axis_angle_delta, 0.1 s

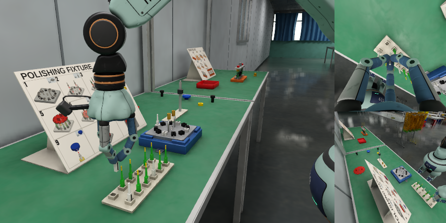R 474 255 105, 0 0 -100, 21 -98 0, 2, tips 0 -9 146, 8 4 146, -8 5 146. Base. Camera 174 649 347, 39 -88 -29, -91 -41 0

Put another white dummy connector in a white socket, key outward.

position: -0.5 -4.9 1.5; rotation: -0.16 0.89 -0.43 0.2; gripper: 0.0; thumb: 0.0 0.3 -0.1; index: -0.4 -0.3 -0.2; middle: 0.3 -0.2 -0.2
